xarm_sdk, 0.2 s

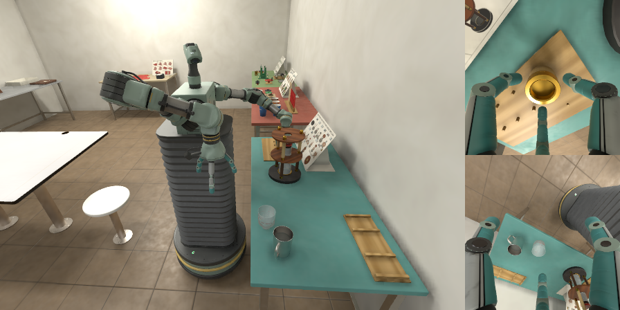R 172 -471 376, 0 0 -100, 0 100 0, 142, tips 0 -82 147, 71 41 147, -71 41 147. L 555 319 60, 0 0 -100, -20 -98 0, 75, tips 0 46 147, 40 -23 147, -40 -23 146. Base. Camera 303 -1150 867, -8 86 -50, 100 7 -4
right.set_servo_cartesian([172.4, -471.0, 375.7, -179.9, -0.1, 180.0])
right.set_gripper_position(850)
right.move_thumb(0.0, -81.8, 146.7)
right.move_index(70.7, 40.8, 146.7)
right.move_middle(-70.7, 40.8, 146.7)
left.set_servo_cartesian([554.9, 318.6, 59.7, -179.9, 0.2, -11.6])
left.set_gripper_position(451)
left.move_thumb(0.0, 45.7, 146.6)
left.move_index(39.6, -22.8, 146.6)
left.move_middle(-39.6, -23.0, 146.5)
base.move(0.0, 0.0, 0.0)

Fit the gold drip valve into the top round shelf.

right.set_servo_cartesian([172.1, -471.1, 375.7, -179.9, -0.1, 180.0])
left.set_servo_cartesian([555.3, 318.1, 54.0, -179.9, 0.0, -11.7])
left.set_gripper_position(454)
left.move_thumb(0.0, 45.9, 146.6)
left.move_index(40.1, -22.6, 146.4)
left.move_middle(-40.3, -22.7, 146.5)
base.move(0.0, -0.1, 0.0)
